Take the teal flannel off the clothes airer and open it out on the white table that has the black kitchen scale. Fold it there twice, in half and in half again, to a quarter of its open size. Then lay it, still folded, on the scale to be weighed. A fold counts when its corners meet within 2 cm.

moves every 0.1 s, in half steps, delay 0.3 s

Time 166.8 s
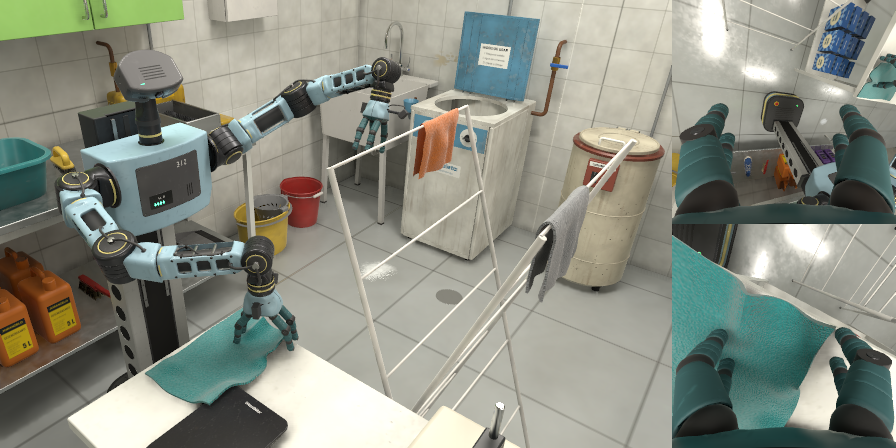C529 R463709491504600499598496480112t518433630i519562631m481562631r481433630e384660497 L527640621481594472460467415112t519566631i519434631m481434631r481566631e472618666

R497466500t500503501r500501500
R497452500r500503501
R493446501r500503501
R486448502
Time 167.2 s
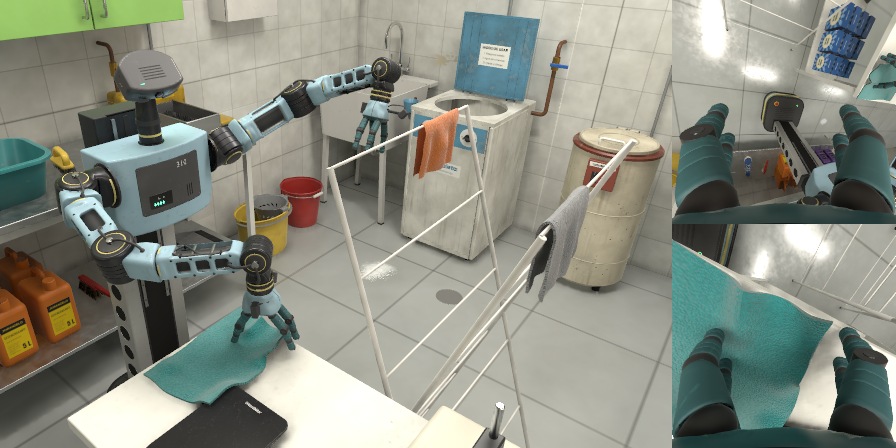C529 R463708491504600499598495480112t519430630i519566631m481566631r481430630e384659497 L527640621481594472460467415112t519566631i519434631m481434631r481566631e472618666

R486464502r500502500
hold
hold
hold
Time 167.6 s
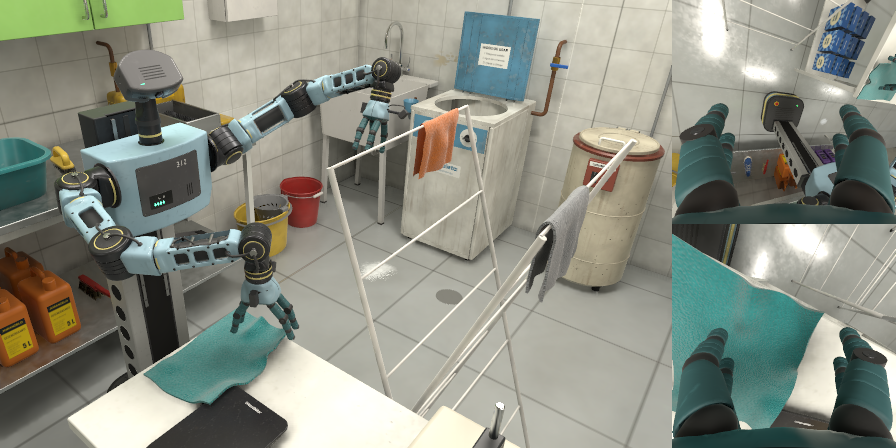C529 R462699491505600499598495480112t519433631i519566631m481567631r481433631e383656495 L527640621481594472460467415112t519566631i519434631m481434631r481566631e472618666

hold
R494498497500506500500
R492500494500514500500
R485500490501526501500
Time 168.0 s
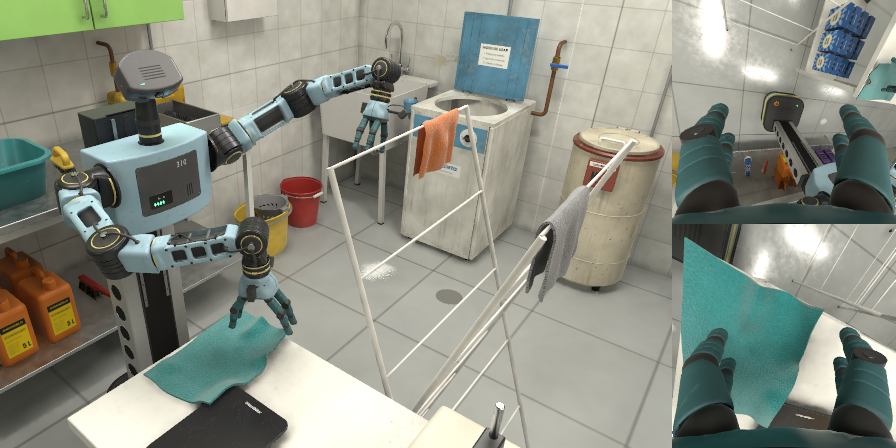C529 R462698491505600499598495480112t519433631i519566631m481567631r481434631e383655495 L527640621481594472460467415112t519566631i519434631m481434631r481566631e472618666

R481502485503536500500
R478502482503542500500e482500489
R477504481500544500500
R475504482500546500500
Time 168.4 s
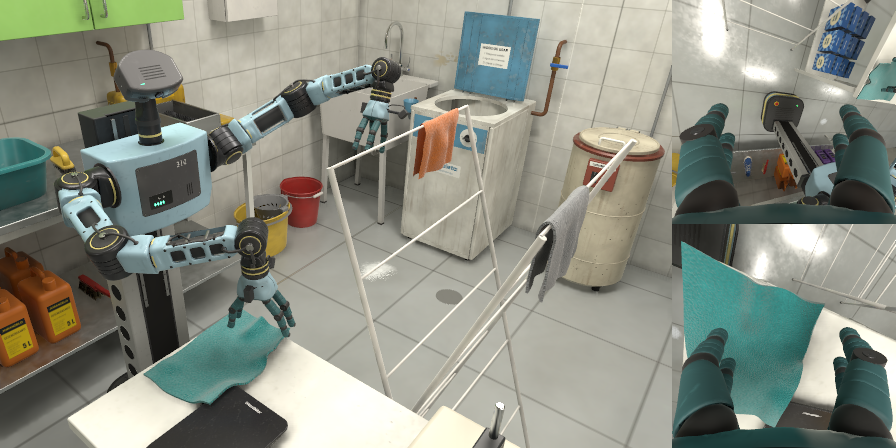C529 R460698490504600499596496471112t519433631i519566631m481567631r481434631e383656495 L527640621481594472460467415112t519566631i519434631m481434631r481566631e472618666

R474502481501548501500
R474502481503548500500
R475502479503550500500
R475504479500550500500
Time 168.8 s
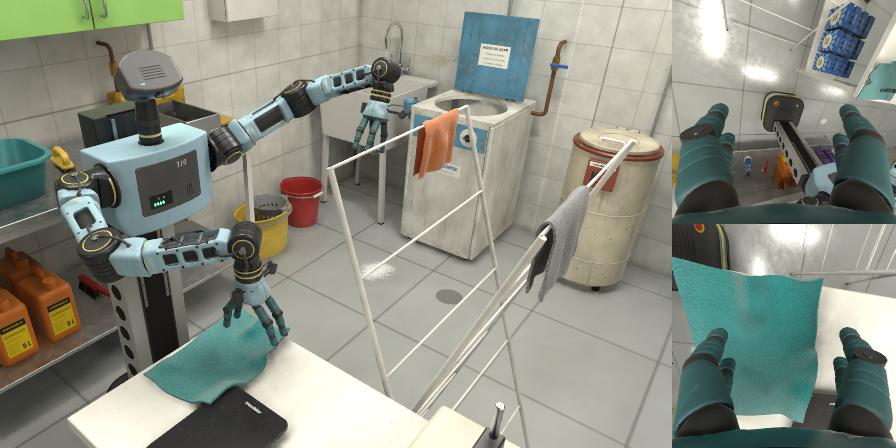C529 R457699487504600498585496447112t519433631i519566631m481567631r481434631e380656493 L527640621481594472460467415112t519566631i519434631m481434631r481566631e472618666

R475502479500550500500
R474502481500548500500
R475502482501546501500
R475504482501546501500
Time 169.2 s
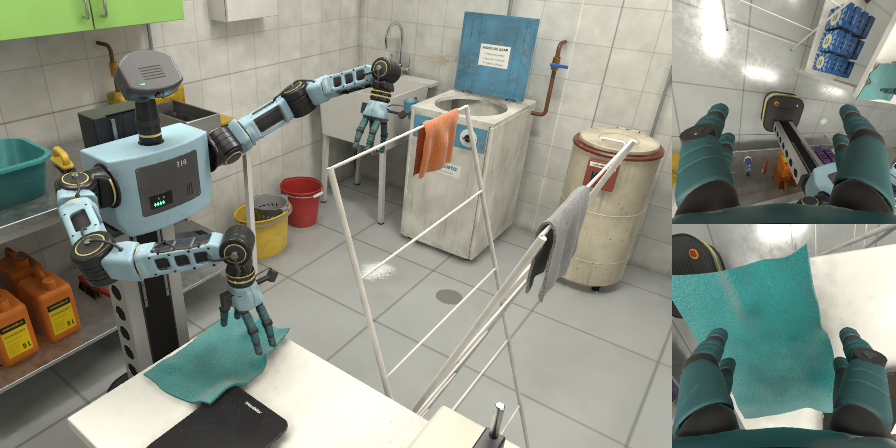C529 R453699484503600498566497425112t519433631i519566631m481567631r481434631e376657491 L527640621481594472460467415112t519566631i519434631m481434631r481566631e472618666

R477504481501546501500
R475504479503548500500
R475502479503548500500e482498492
R474502481500550500500
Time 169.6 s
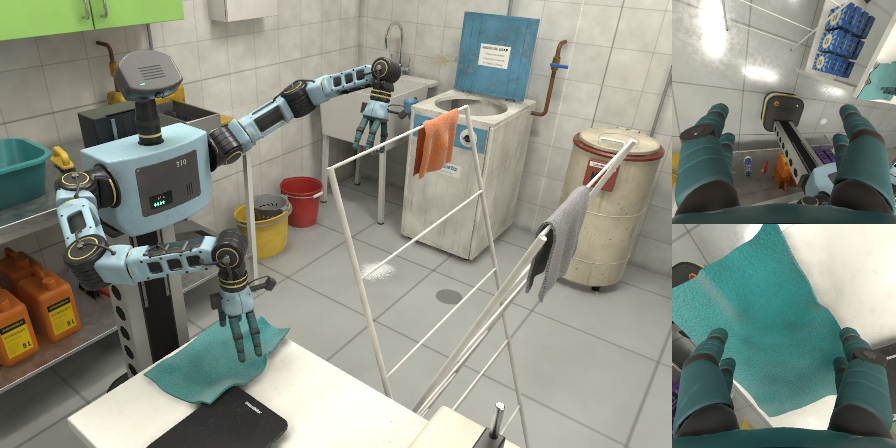C529 R449700480502600498541498409112t519433631i519566631m481567631r481434631e373659489 L527640621481594472460467415112t519566631i519434631m481434631r481566631e472618666

R474502481500550500500
R475502479500548500500
R477504481501546501500
R477504481501546501500
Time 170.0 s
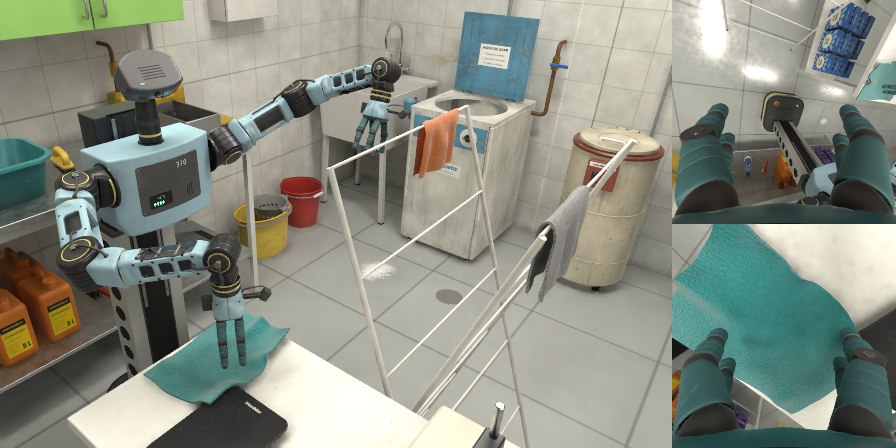C529 R446700477502600499517498401112t519433631i519566631m481567631r481434631e370659488 L527640621481594472460467415112t519566631i519434631m481434631r481566631e472618666

R477504481501548501500
R474502481500548500500
R474502481500548500500
R474502481500550500500
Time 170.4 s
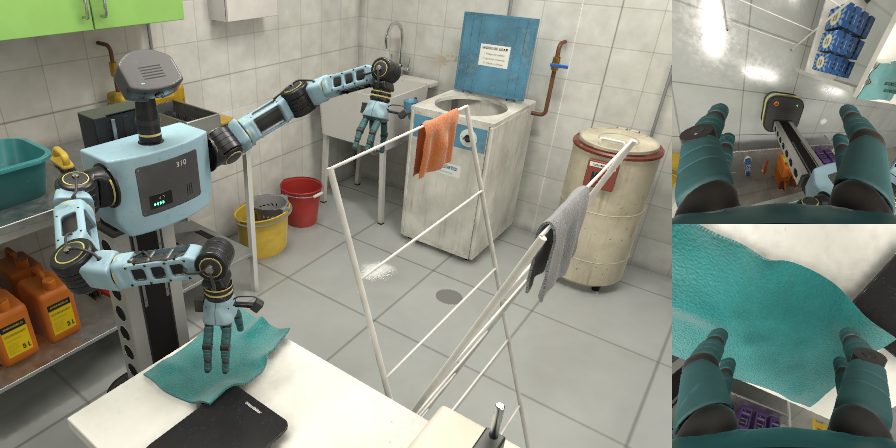C529 R442701474501600499490499401112t519433631i519566631m481567631r481434631e368659487 L527640621481594472460467415112t519566631i519434631m481434631r481566631e472618666

R477504481503548500500
R478508482503544500500
R479512484501538501500
R485522490500526500500
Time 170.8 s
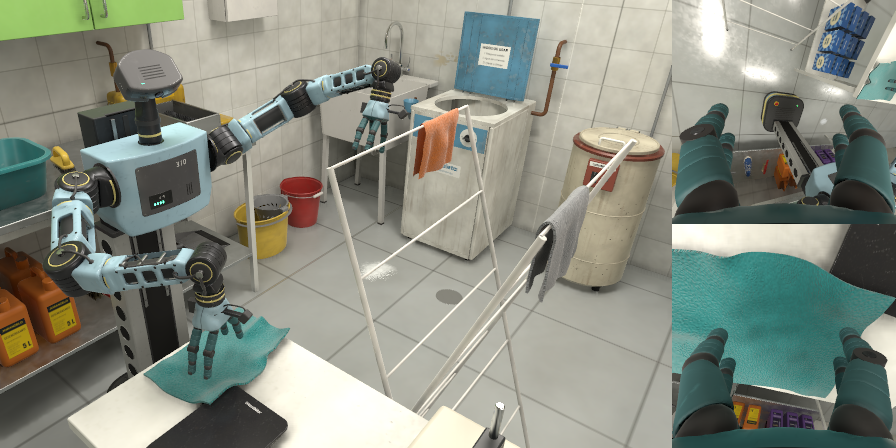C529 R439702471500600499462499408112t519433631i519566631m481567631r481434631e365660486 L527640621481594472460467415112t519566631i519434631m481434631r481566631e472618666

R489530494500516500500
R494534497
R494532500
R493524504500502500500
